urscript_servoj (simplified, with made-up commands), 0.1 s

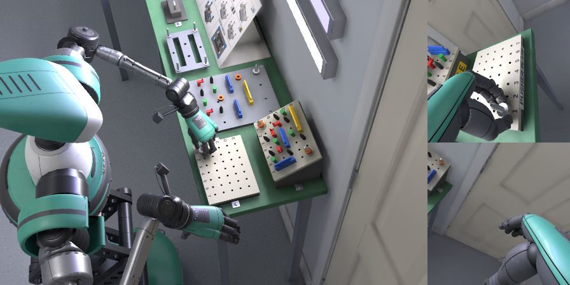R joints 102 84 -71 144 -99 87 -120, 350 -225 340, 0 0 -100, 100 0 0, 96, tips 15 -12 123, 21 106 124, 4 106 125, -13 107 122, -28 104 102. L joints 1 65 -25 119 70 -46 -25, 371 212 25, 1 -1 -100, -58 81 -2, 20, tips 20 -29 124, 25 -65 126, 5 -63 125, -10 -43 56, -22 -41 51. Torso joints 330. Base. Camera 336 -831 1652, 4 55 -84, 99 -14 -4
right: servoj([1.7719, 1.4590, -1.2368, 2.5098, -1.7284, 1.5219, -2.0963])
right: rq_move(0)
right: set_thumb([0.015, -0.012, 0.123])
right: set_index([0.021, 0.106, 0.124])
right: set_middle([0.004, 0.106, 0.125])
right: set_ring([-0.013, 0.107, 0.122])
right: set_little([-0.028, 0.104, 0.102])
left: servoj([0.0218, 1.1334, -0.4315, 2.0729, 1.2207, -0.7999, -0.4291])
left: rq_move(202)
left: set_thumb([0.020, -0.029, 0.124])
left: set_index([0.025, -0.065, 0.126])
left: set_middle([0.005, -0.063, 0.125])
left: set_ring([-0.010, -0.043, 0.056])
left: set_little([-0.022, -0.041, 0.051])
set_torso([0.330])
set_base([0.000, 0.000, 0.0000])

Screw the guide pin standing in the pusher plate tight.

left: servoj([0.0285, 1.1576, -0.4109, 2.0962, 1.2442, -0.8168, -0.4151])
left: rq_move(163)
left: set_thumb([0.017, -0.022, 0.124])
left: set_index([0.024, -0.072, 0.126])
left: set_middle([0.006, -0.074, 0.125])
left: set_ring([-0.010, -0.042, 0.061])
left: set_little([-0.021, -0.039, 0.054])
set_base([0.000, 0.000, 0.0002])
